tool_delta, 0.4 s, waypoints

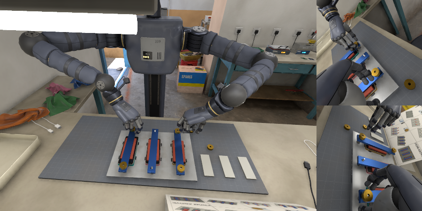R -104 471 467, -1 100 0, 86 1 -52, 39, tips 16 19 124, 24 73 125, 6 73 125, -10 41 61, -22 39 56. L 144 442 429, 1 100 0, 98 -1 -21, 38, tips 16 -20 124, 24 -73 125, 7 -73 125, -10 -40 66, -21 -39 59. Base. Camera 533, 1 60 80, 100 -2 0

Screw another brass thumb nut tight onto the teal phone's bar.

R499501499499500467501t500499500i500500500m500500500r500500503l501500503 L562510526501500484500t500500500i500500500m499501500r500500500l500500500 B500500501
